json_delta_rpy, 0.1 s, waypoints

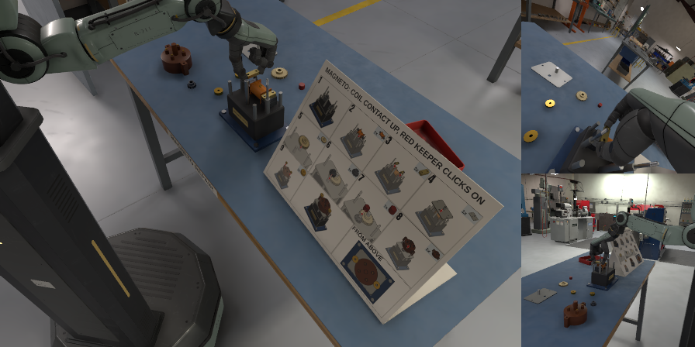R 345 -376 139, 0 0 -100, 68 -74 0, 17, tips 20 30 148, 21 79 150, 8 54 76, -14 51 68. Base. Camera -461 -545 738, 63 12 -77, 17 -99 -2

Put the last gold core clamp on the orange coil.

{"arm": {"position": {"x": 0.0, "y": 0.0, "z": -4.0}, "rotation": {"roll": -0.1, "pitch": 0.0, "yaw": 0.0}, "grip": 0.02, "thumb": {"thumb_x": 1.4, "thumb_y": 19.4, "thumb_z": -4.9}, "index": {"index_x": 2.5, "index_y": -18.8, "index_z": -5.9}, "middle": {"middle_x": 0.0, "middle_y": 0.0, "middle_z": -0.1}, "ring": {"ring_x": 0.0, "ring_y": -0.8, "ring_z": 0.5}}}
